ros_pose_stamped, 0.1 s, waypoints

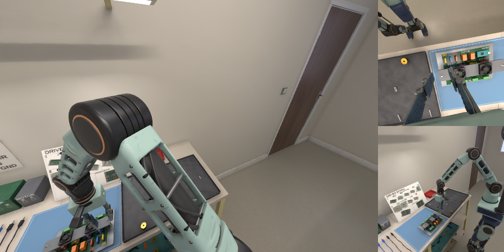R 401 314 120, 1 0 -100, -8 100 0, 45. Base. Camera 1 95 742, 78 -38 -51, -44 -90 0
pose: {position: {x: 0.4012, y: 0.3142, z: 0.1202}, orientation: {x: -0.039, y: 0.999, z: 0.002, w: 0.005}}
gripper: {position: 0.0450}
base: {forward: 0.0000, left: 0.0000, turn_left: 0.000}

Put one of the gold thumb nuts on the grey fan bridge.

pose: {position: {x: 0.3782, y: 0.2463, z: 0.1056}, orientation: {x: -0.054, y: 0.999, z: 0.000, w: 0.000}}
gripper: {position: 0.0389}
base: {forward: -0.0001, left: -0.0001, turn_left: 0.000}
